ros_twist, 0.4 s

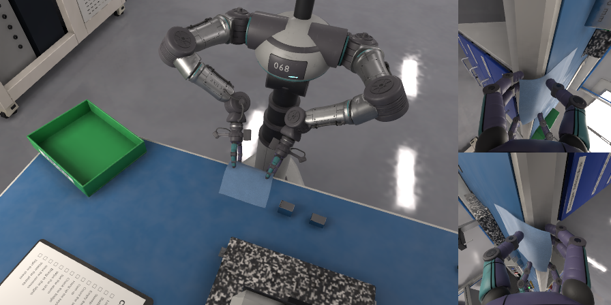R 388 -59 857, 74 25 -63, -64 0 -76, 26, tips 0 -19 96, 8 18 97, -8 18 97. L 390 40 854, 75 -22 -63, 64 1 77, 26, tips 0 20 96, 8 -18 97, -8 -18 97. Camera 935 100 1622, -59 -19 -78, -34 94 2

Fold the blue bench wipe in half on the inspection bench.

right_twist: {linear: {x: -0.008, y: 0.000, z: 0.002}, angular: {x: 0.00, y: 0.00, z: 0.00}}
right_gripper: {position: 0.011}
right_thumb: {thumb_x: 0.000, thumb_y: 0.017, thumb_z: 0.000}
right_index: {index_x: 0.000, index_y: -0.017, index_z: 0.000}
right_middle: {middle_x: 0.000, middle_y: -0.017, middle_z: 0.000}
left_twist: {linear: {x: -0.008, y: 0.000, z: 0.004}, angular: {x: 0.00, y: 0.00, z: 0.00}}
left_gripper: {position: 0.012}
left_thumb: {thumb_x: 0.000, thumb_y: -0.016, thumb_z: 0.001}
left_index: {index_x: 0.000, index_y: 0.017, index_z: 0.000}
left_middle: {middle_x: 0.000, middle_y: 0.019, middle_z: 0.000}
